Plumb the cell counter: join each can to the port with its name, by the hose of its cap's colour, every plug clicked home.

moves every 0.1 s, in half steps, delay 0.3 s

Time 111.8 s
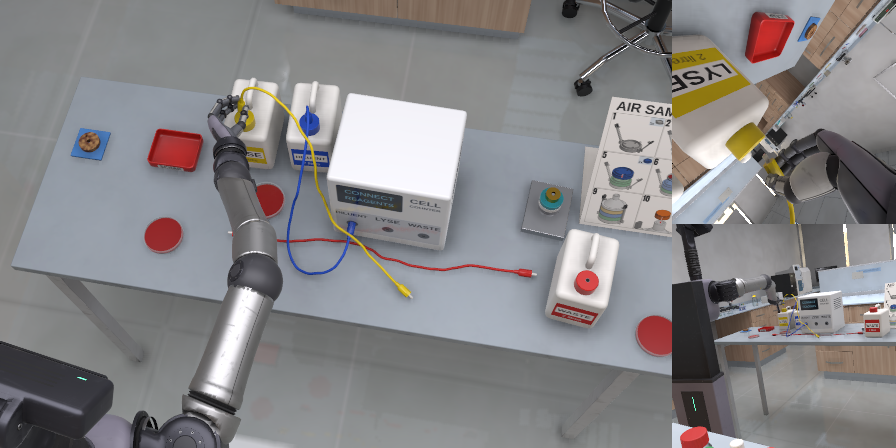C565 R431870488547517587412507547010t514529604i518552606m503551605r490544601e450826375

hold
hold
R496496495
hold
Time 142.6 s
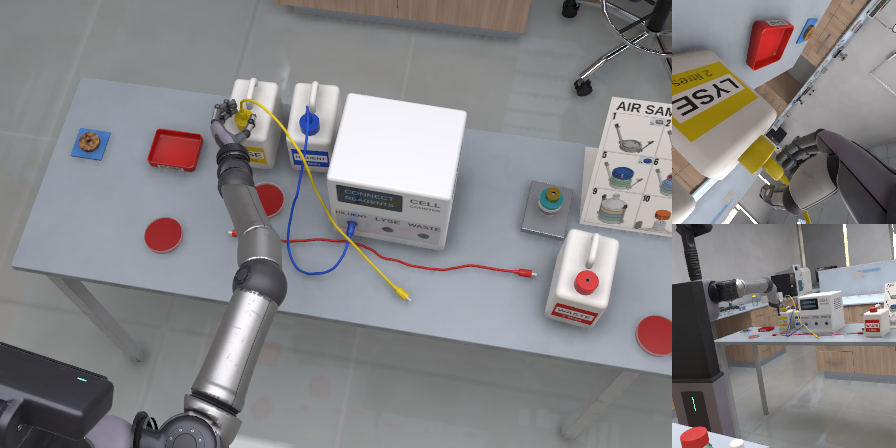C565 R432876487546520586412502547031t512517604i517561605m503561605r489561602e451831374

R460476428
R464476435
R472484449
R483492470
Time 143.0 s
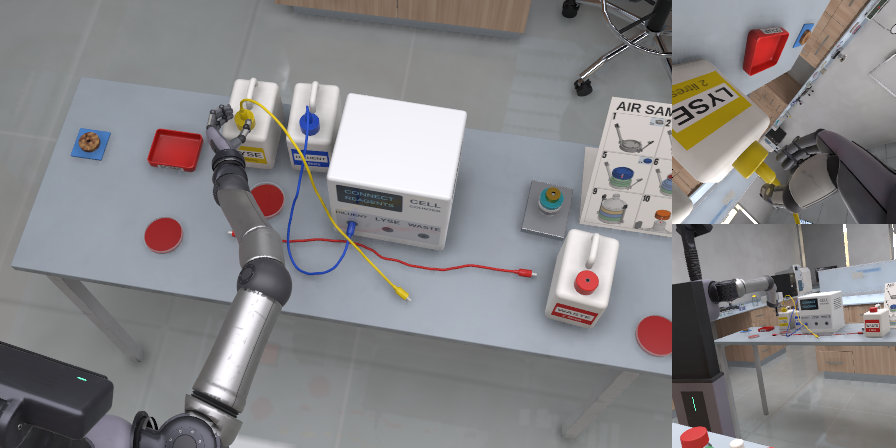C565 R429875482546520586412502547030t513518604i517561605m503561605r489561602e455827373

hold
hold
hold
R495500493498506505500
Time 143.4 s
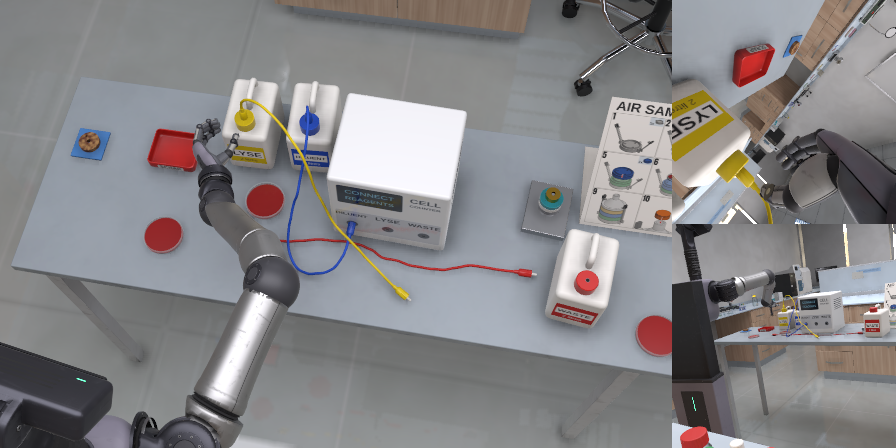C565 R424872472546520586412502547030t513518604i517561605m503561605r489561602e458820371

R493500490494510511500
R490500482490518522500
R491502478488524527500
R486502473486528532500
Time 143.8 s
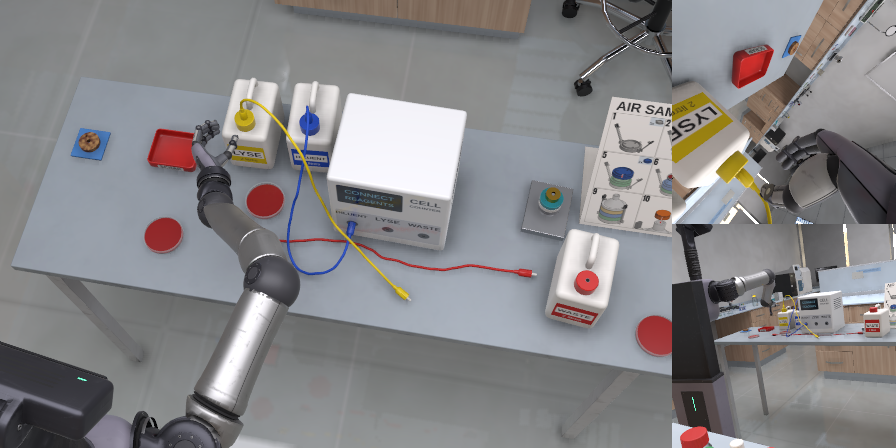C565 R424872472547522585412501548030t513518604i517561605m503561605r489561602e458820371

R486504473484530533500
R486504473482530534500e494492501
R486504473484532533500
R488504472484532535500
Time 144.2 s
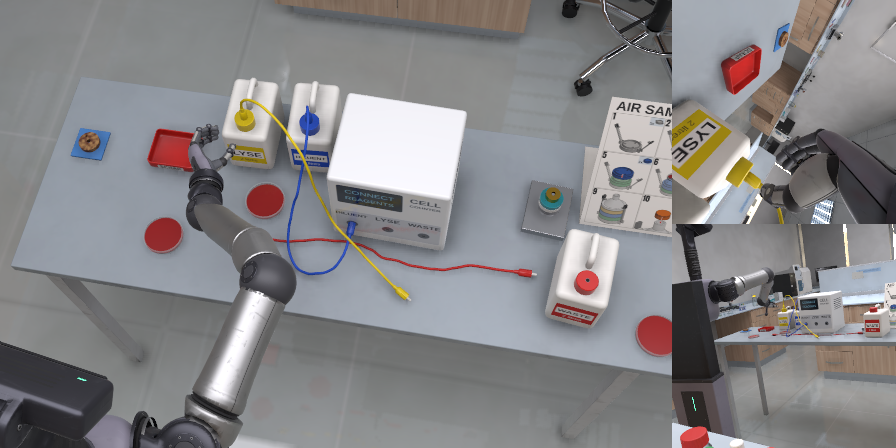C565 R422873468554536576420492560030t512518604i517561605m503561605r489561602e457818371

R488502472484532535500
R488502472484530535500
R486502473486530532500
R486502473486532532500
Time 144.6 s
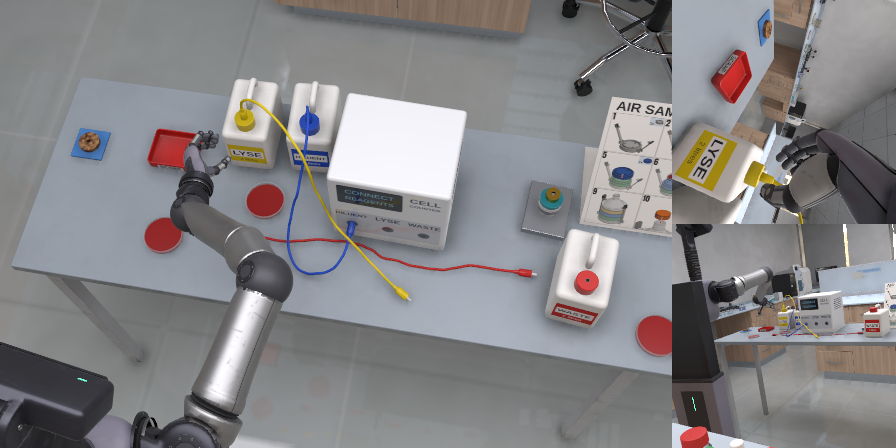C565 R421875464557554562435484574030t512518604i517561605m503561605r489561602e455816371

R487502475488532533500
R487502475488534533500
R489504474488534533500e501508502
R491504473488534533500
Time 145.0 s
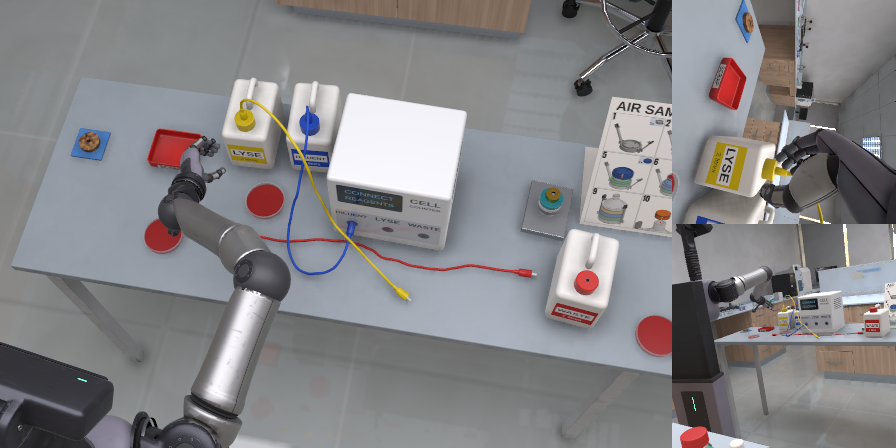C565 R419876459555570546454480586030t512518604i517561605m503561605r489561602e455815371

R491504473488534533500
R491504473490534533500
R489504474491536530500
R489502474493536529500
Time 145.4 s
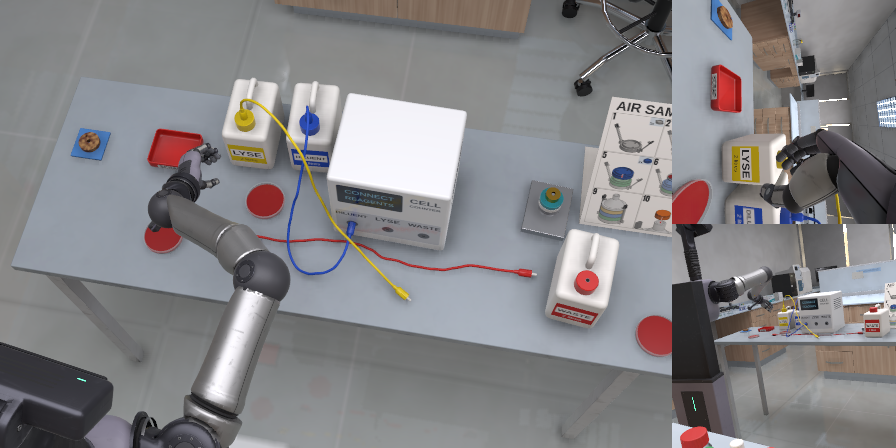C565 R417877454547583530476479595030t512518604i517561605m503561605r489561602e454816372

R488502477493538529500
R490502476495538528500
R490502476495540528500
R489500474497540528500
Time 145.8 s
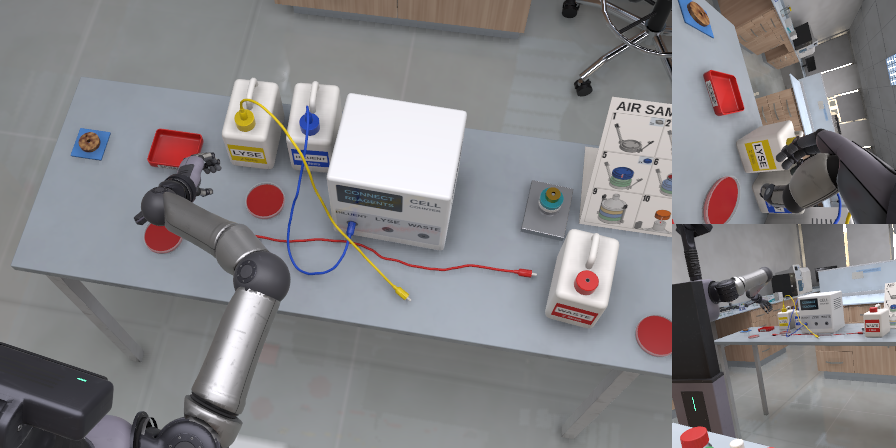C565 R416878450536592517500482598030t512518604i517561605m503561605r489561602e454816372

R489500474498542525500
R490500476499542522500
R492502475499542522500e495510504
R492502477499544522500e497514503
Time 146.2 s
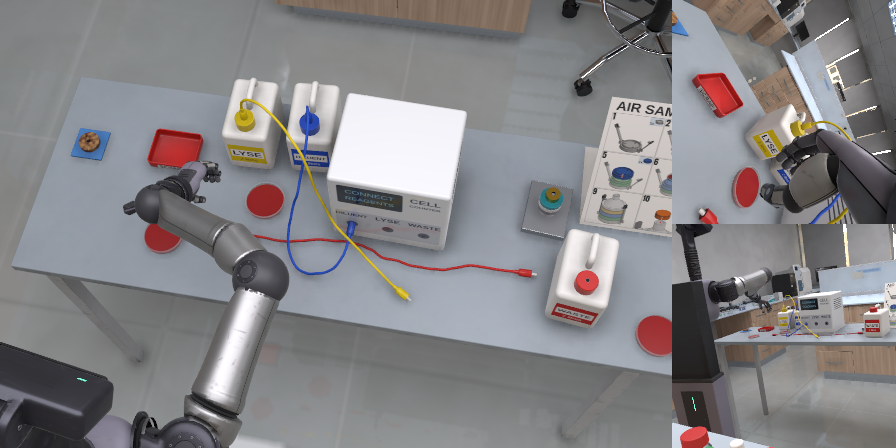C565 R414879446523597508526486596030t512518604i517561605m503561605r489561602e454817372

R493502479499544522500
R493502479500544520500
R495502478499544518500
R496500480499546518500
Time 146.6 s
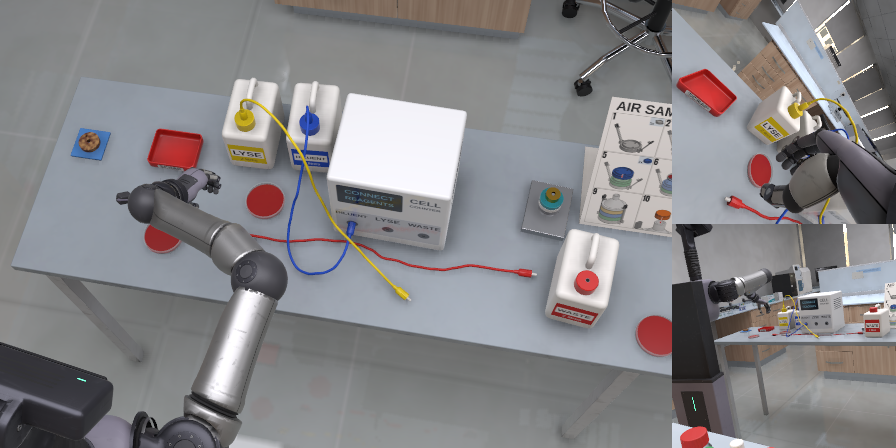C565 R413880442510599503551492586030t512518604i517561605m503561605r489561602e453819373

R497500482500546515500
R497500484500546515500
R499500483501546513500
R501498482501546513500
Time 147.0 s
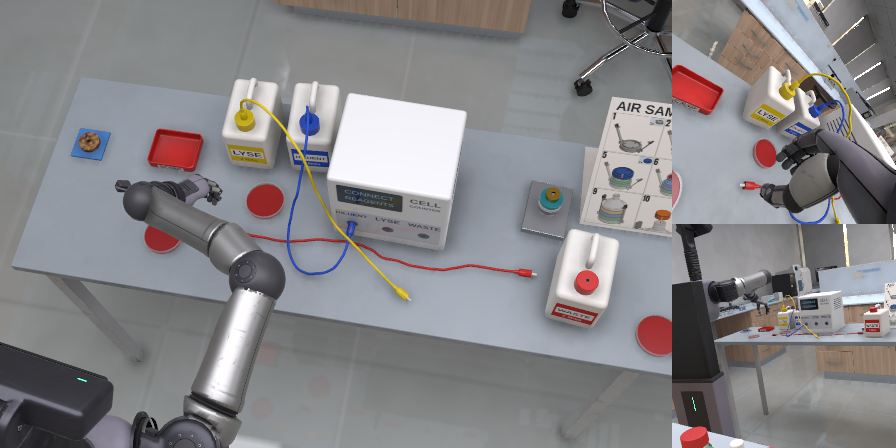C565 R412880439499600501572500570030t512518604i517561605m503561605r489561602e452820373

R500498480500546511500
R500498480500546511500
R499500478500548511500
R499500477502548510500
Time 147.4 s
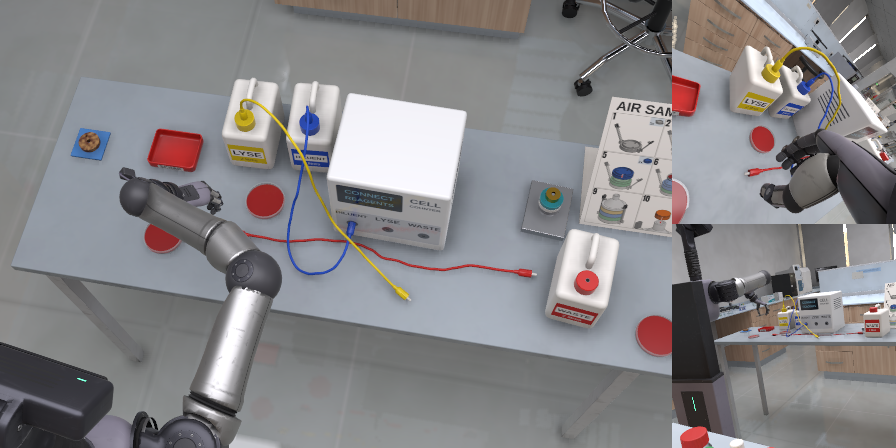C565 R412881436492600503588506548030t512518604i517561605m503561605r489561602e450821374

R500500474504548509500
R500502474504548509500
R501504471503548507500e504516500
R501504471505548507500e503512501
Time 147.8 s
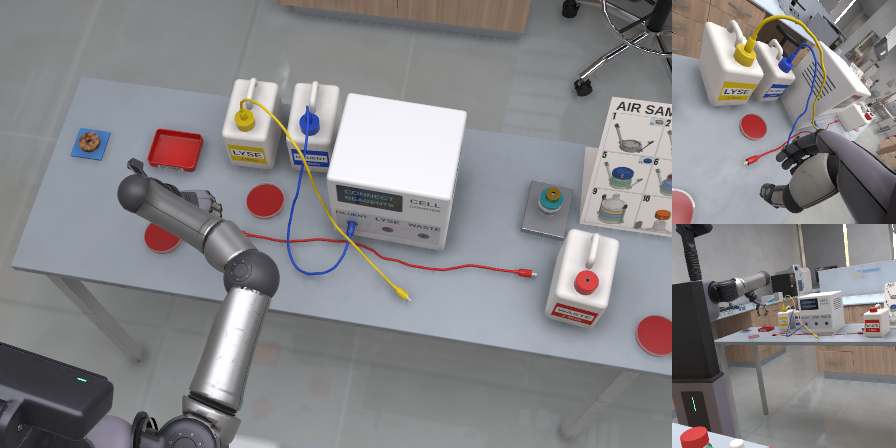C565 R412881433487599506597512522030t512518604i517561605m503561605r489561602e449822374

R502504469504548505500e500496500
R502504469506548504500e500492500
R501504467506548504500e501484497
R498506464508548503500e503486497
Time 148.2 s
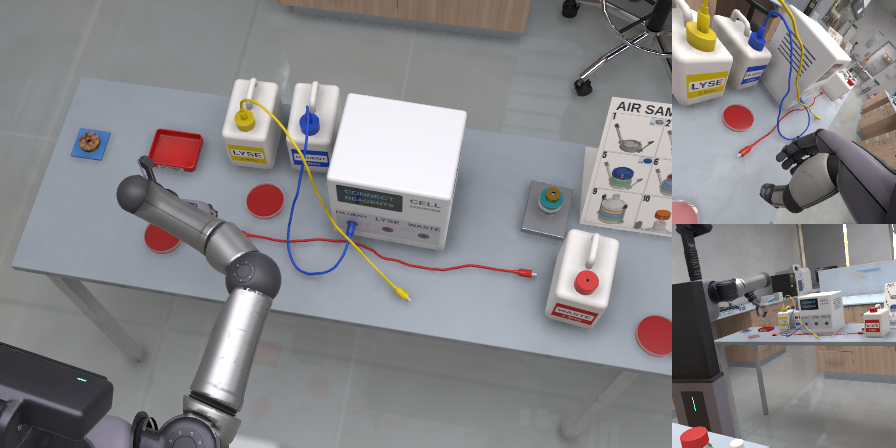C565 R412882428485598513598516494030t512518604i517561605m503561605r489561602e450823375

R497506462508548503500e505486496
R495506457508548503500
R494504455508548503500
R492506451508546503500
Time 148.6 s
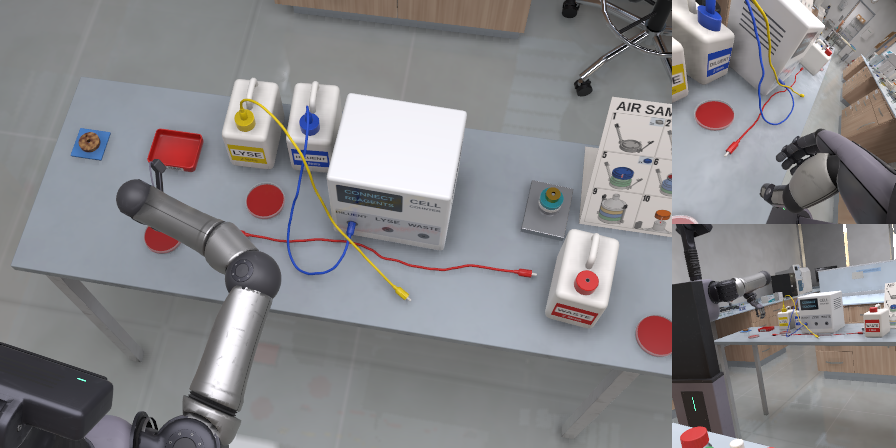C565 R412883423487597521593519467030t512518604i517561605m503561605r489561602e450821374

R490506450508546503500e508488494
R485508445508548503500e507486495
R482506442508548503500
R480506439508548503500
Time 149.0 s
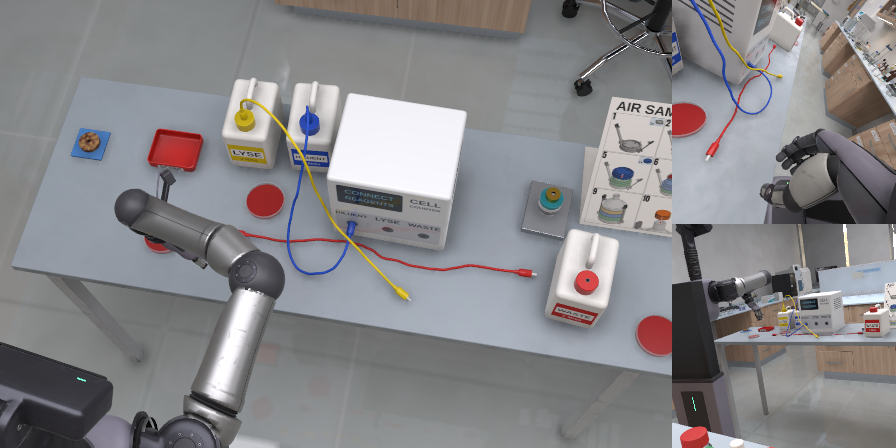C565 R411884416492595529580523444030t512518604i517561605m503561605r489561602e452821374

R480506437508548503500
R476506434506548504500
R473504431505548502500
R469504428503548503500
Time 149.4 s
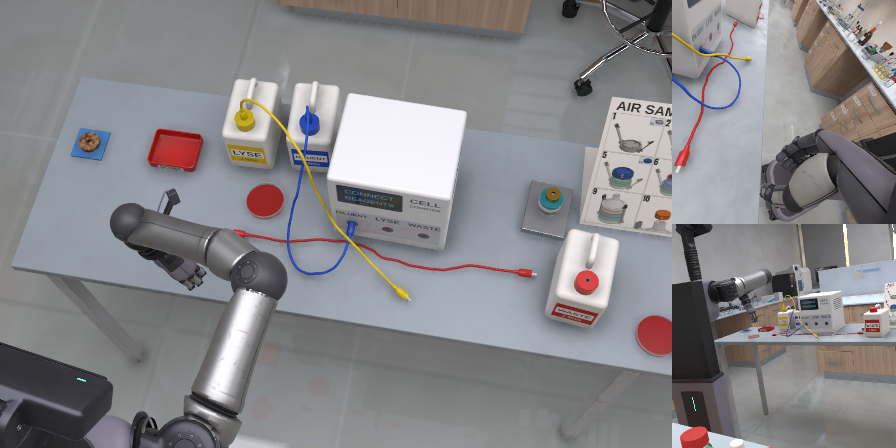C565 R409885406499594535561528426030t512518604i517561605m503561605r489561602e453819373

R469502426502550504500
R465500424501550506500
R464496422499548507500
R461496419499548507500
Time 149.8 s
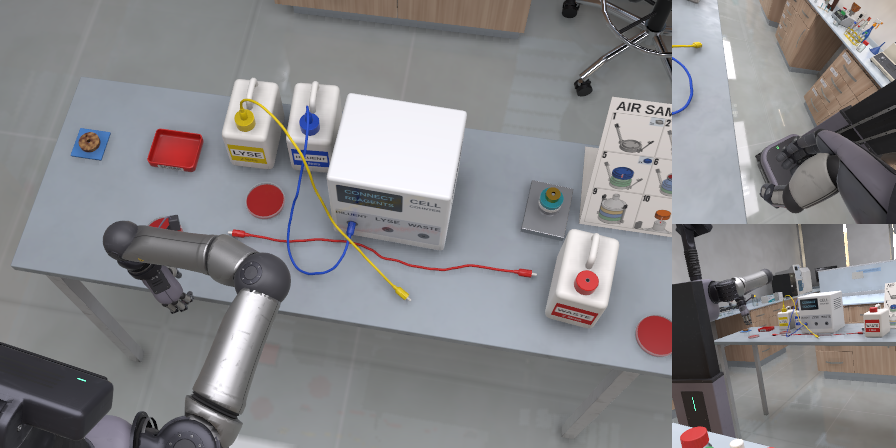C565 R405886395508592537537532413030t512518604i517561605m503561605r489561602e454819372

R461498419497546508500
R463500424497542508500e510510498
R469498433497536508500
R476498449498528505500
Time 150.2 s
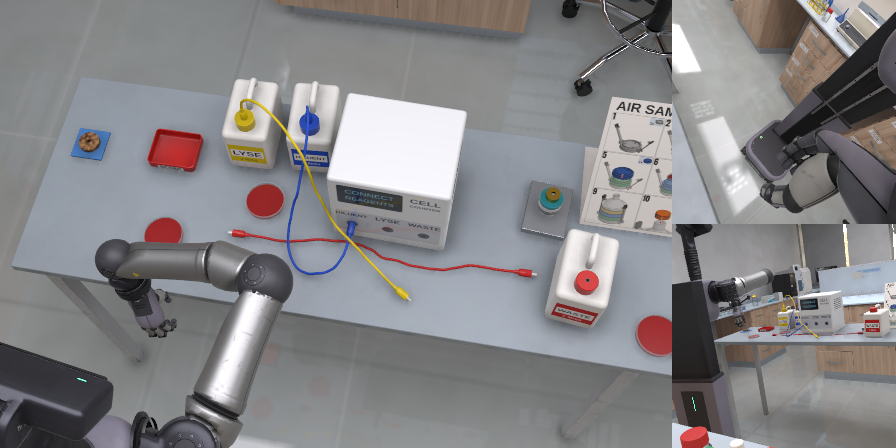C565 R399886382515593534510533406030t512518604i517561605m503561605r489561602e455819372

R482498464499520503500
R489500479499512503500
hold
hold
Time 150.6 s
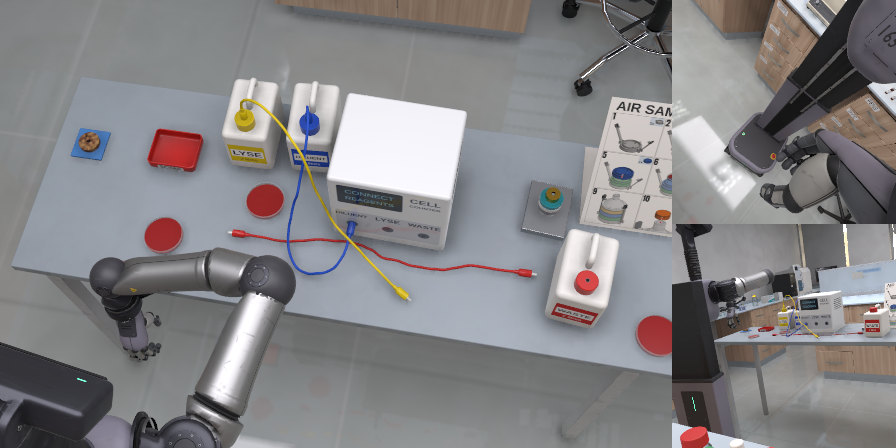C565 R394886371517594530489532406030t512518604i517561605m503561605r489561602e456820372

hold
hold
hold
R500500500
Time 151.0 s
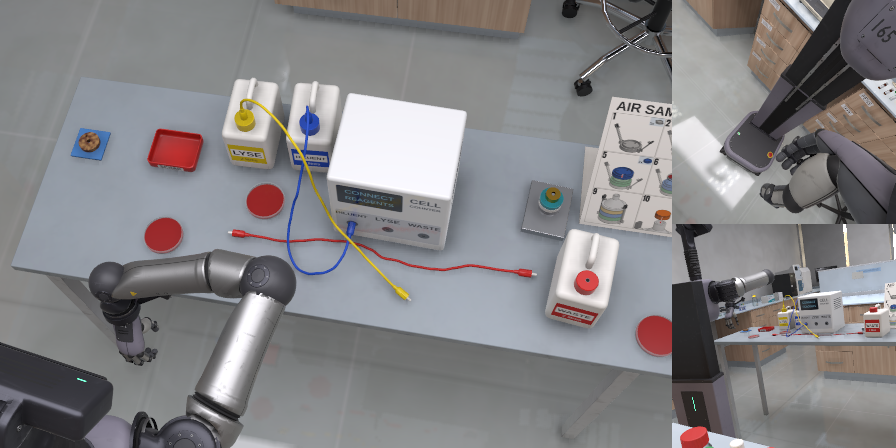C565 R393886369518594528485531406030t512518604i517561605m503561605r489561602e456820372

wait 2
R498500501 B501498498
B505492493
B512483485
B518473476
B523464468
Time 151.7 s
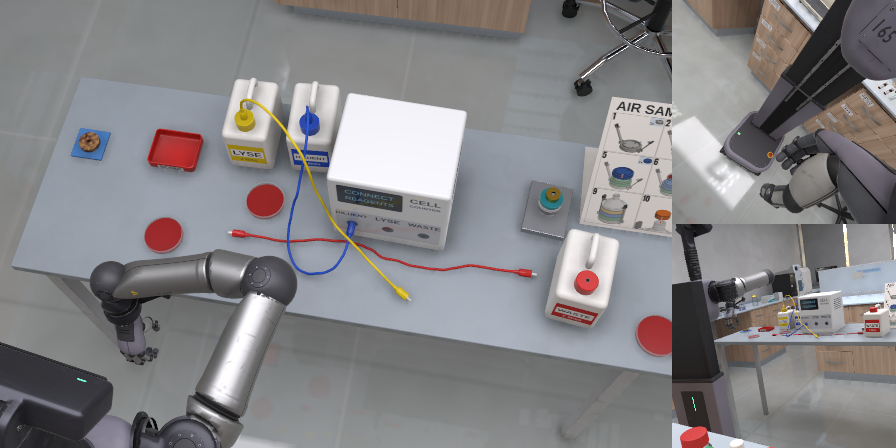C565 R394886370518594528485531406030t512518604i517561605m503561605r489561602e457820371

B527456462
B531450457
B534445452
B536442449
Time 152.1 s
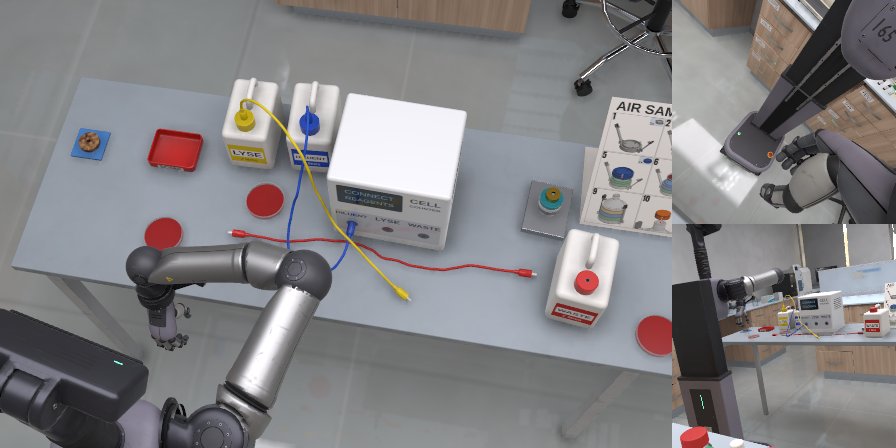C565 R411886377520594527478531408030t512518604i517561605m503561605r489561602e472820374

B537440448
B537440448
B536442449
B534445452
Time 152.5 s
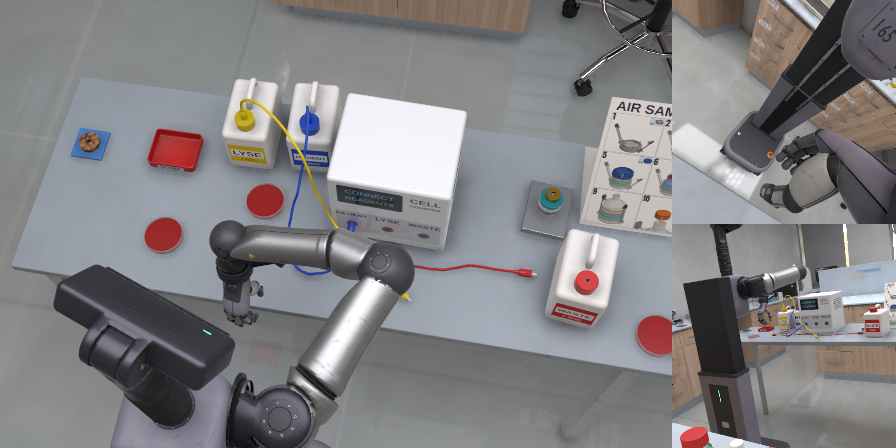C565 R446886388523594524465531411030t512518604i517561605m503561605r489561602e504820376

B531450456
B527457462
B523465468
B518473476
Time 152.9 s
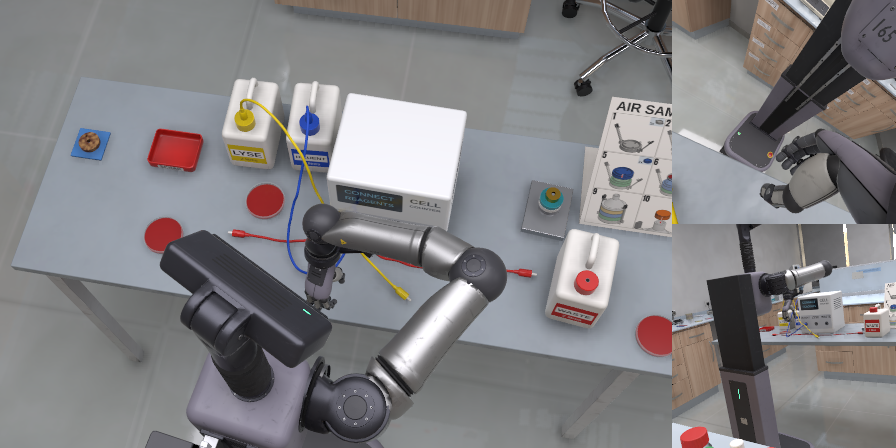C565 R484886393526594520453531417030t512518604i517561605m503561605r489561602e540820373

B512482484
B505491492
hold
hold
